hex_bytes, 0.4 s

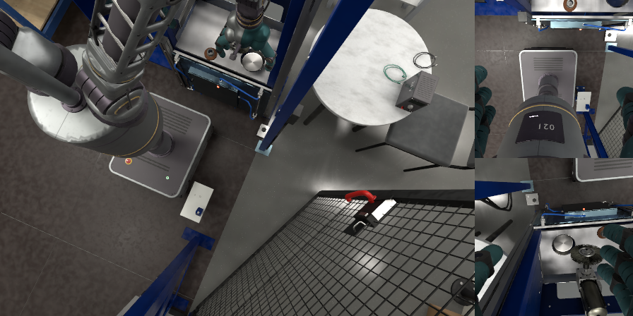R 44 982 539, 0 100 2, -89 0 46, 161, tips 0 -100 233, 37 90 235, 0 90 235, -37 90 235. L -343 884 657, 2 100 1, 92 -1 -39, 202, tips 0 120 232, 37 -117 235, 0 -117 235, -37 -117 235. Camera 1538, 1 99 13, 100 -1 0

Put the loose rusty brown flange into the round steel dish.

74DAC0A267ED7BD8D45BF80089E7FB80072B7FE80072B7FE80072C7FE77F2E86E5800800800000800800800800800800800800800800800800
